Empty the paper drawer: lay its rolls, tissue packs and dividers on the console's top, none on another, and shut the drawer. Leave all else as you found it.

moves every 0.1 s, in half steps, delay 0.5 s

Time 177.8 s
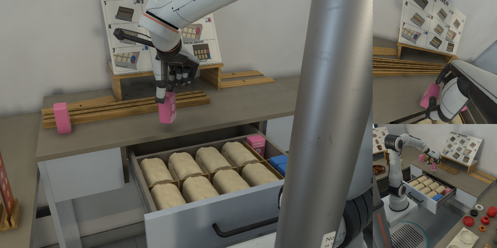C526 R485584471489599510526493596027t523533655i524600657m509564589r486561580l469559573e553493355

R406500507500468504500
R410500507500470504500
R418500509501474504500
R429504506501480504500
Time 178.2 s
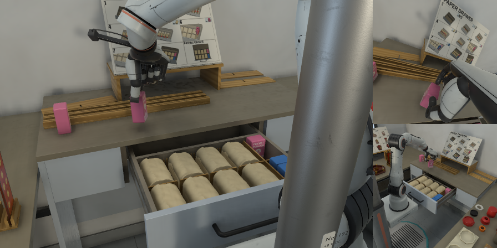C526 R463584472487599507502493600027t523533655i524600657m509564589r486561580l469559573e546495362

R441506502501486504500
R448506499501490504500
R454508499500492504500
R461508498500494504500
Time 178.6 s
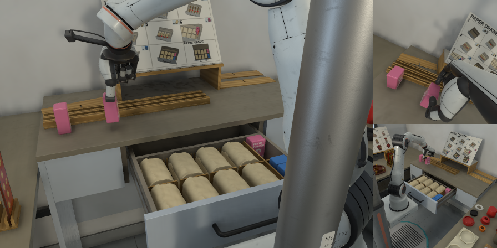C526 R442584474486599503478494597027t523533655i524600657m509564589r486561580l469559573e537498370

R468506500501496502500
R478502498
R489500500501498502500
R496498500
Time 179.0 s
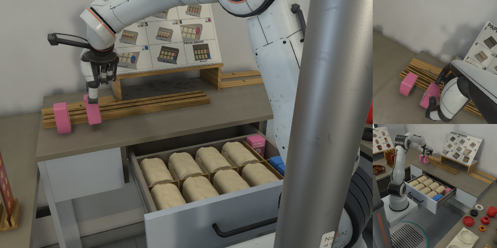C526 R428586474485599502468494595027t523533655i524600657m509564589r486561580l469559573e529502375

hold
hold
hold
hold
